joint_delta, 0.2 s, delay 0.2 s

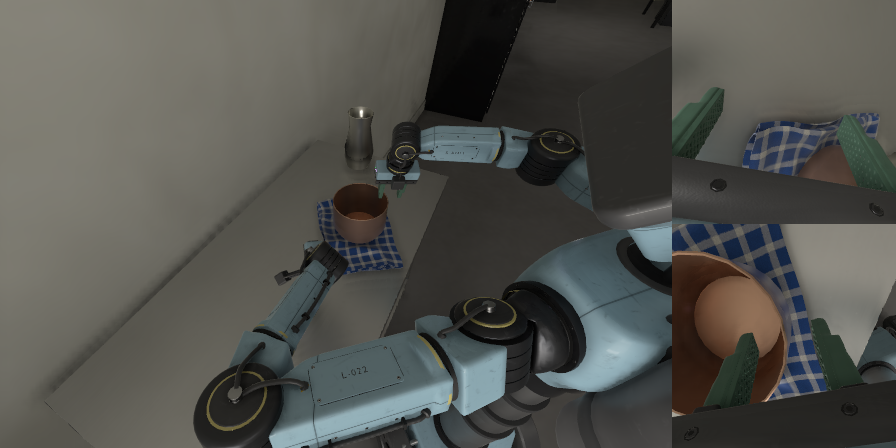R joints 97 -18 -98 46 -92 84 -100, 523 135 154, 23 -4 -97, -27 -96 -3, 45. L joints 62 95 -80 133 48 -54 -44, 384 417 87, 57 7 -82, 82 -15 56, 94. Torso joints 334. Camera -74 482 743, 65 -20 -73, -30 -96 -1

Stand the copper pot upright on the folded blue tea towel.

R540543507563525520525505 L502501502502503498498500 T499
